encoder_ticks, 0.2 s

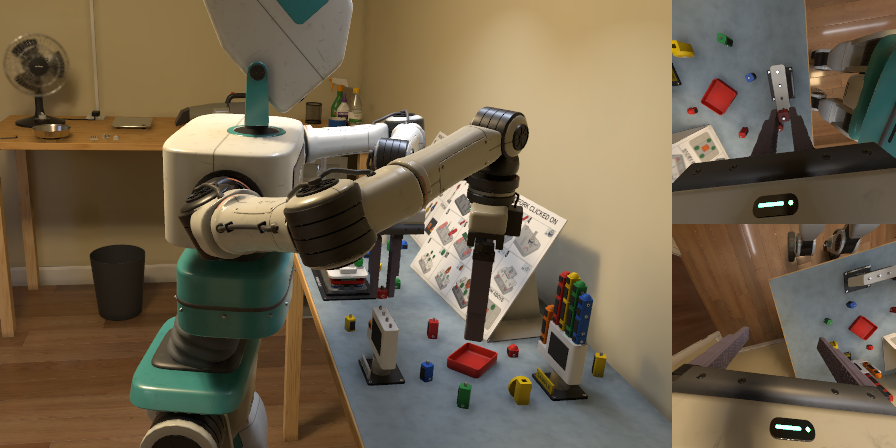R joints 119 55 -97 102 -71 102 -121, 430 -281 1117, 0 0 -100, 19 98 0, 128. L joints 96 18 -85 119 -82 93 24, 309 22 1007, -1 0 -100, -97 -22 1, 21. Torso joints 390. Base. Camera 242 -1217 1553, -2 95 -32, 100 4 5
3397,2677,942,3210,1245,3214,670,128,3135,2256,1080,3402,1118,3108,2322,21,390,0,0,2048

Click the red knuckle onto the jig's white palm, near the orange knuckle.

3397,2677,942,3209,1245,3214,670,128,3128,2252,1069,3405,1103,3104,2321,0,390,0,0,2048
